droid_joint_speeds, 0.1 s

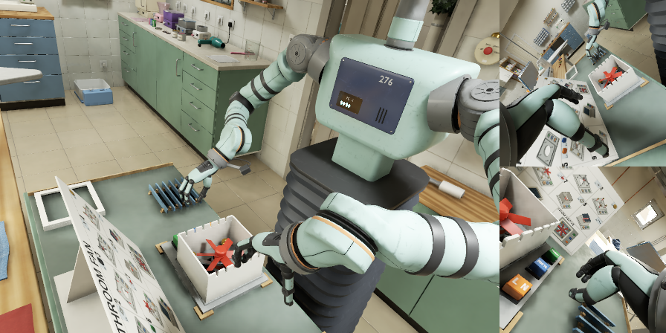R joints 5 46 -37 124 23 -84 88, 379 -236 958, 15 -1 -99, 98 -13 15, 22, tips 12 22 105, 18 56 105, 3 57 106. L joints 59 49 -51 81 125 -82 -27, 506 152 1105, 0 0 -100, -9 100 0, 81, tips 13 10 103, 18 -89 104, 3 -90 105. Torso joints 415. Base. Camera 797 367 1512, -62 -60 -51, -75 65 14

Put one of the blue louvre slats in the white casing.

[0.00, 0.61, 0.10, -0.48, 0.36, 0.99, -0.43, 0.73, 0.000, 0.000, 0.000, 0.000, 0.000, 0.000, 0.000, 0.000, 0.000, 0.00, 0.00, 0.00, 0.00, 0.00, 0.00, 0.00, 0.00, 0.000, 0.000, 0.000, 0.000, 0.000, 0.000, 0.000, 0.000, 0.000, 0.001, 0.000, 0.000, 0.00]
